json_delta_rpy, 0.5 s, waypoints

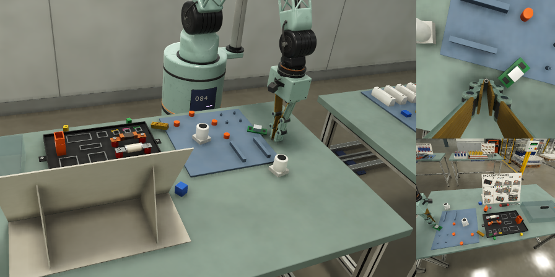R 651 57 823, 0 0 -100, -99 -11 0, 9. Base. Camera 1671 -718 1617, -74 37 -56, 38 92 10

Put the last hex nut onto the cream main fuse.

{"arm": {"position": {"x": -0.9, "y": -7.3, "z": 41.7}, "rotation": {"roll": 0.0, "pitch": 0.0, "yaw": 0.7}, "grip": 0.00}}
